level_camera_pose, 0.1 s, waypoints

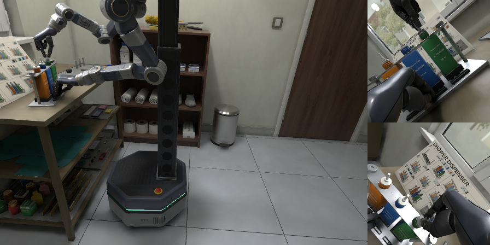R -694 239 1179, -4 100 -1, -89 -4 -45, 0, tips 15 35 125, 17 51 125, 6 44 68, -10 41 60, -22 40 55. L -618 409 1103, -58 82 0, 82 58 1, 0, tips 11 -48 121, 21 -48 125, 4 -53 127, -12 -47 121, -28 -49 110. Base. Camera 1199, 2 45 89, 100 -5 0
R327560545496600499411496455000t500500500i500500500m500500500r500500500l500500500 L346602526442582500582558501000t500500500i500500500m500500500r500500500l500500500 B500500500

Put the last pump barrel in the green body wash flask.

R326560545496600499411496455000t501508498i501497499l500499501 L346603526443582500582557501000t504501501i499505498m500506497r500500501 B501500500
